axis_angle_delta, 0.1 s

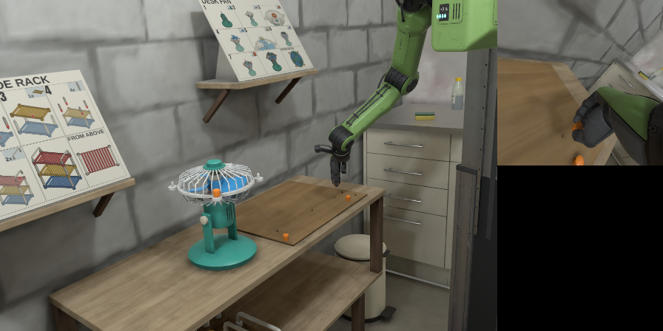R 144 -486 71, 0 -3 -100, -53 -85 3, 10, tips 15 34 124, 24 59 125, 7 59 125, -10 43 56. Base. Camera 1040 857 613, -36 -89 -27, -91 40 -7

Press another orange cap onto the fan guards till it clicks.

position: -0.3 0.0 0.0; rotation: 0.15 -0.99 -0.04 0.2; gripper: 0.0; thumb: 0.1 0.6 -0.2; index: -0.1 -0.3 -0.1; middle: 0.0 -0.4 -0.2; ring: 0.0 0.0 0.0
base: -2.9 0.0 -0.2
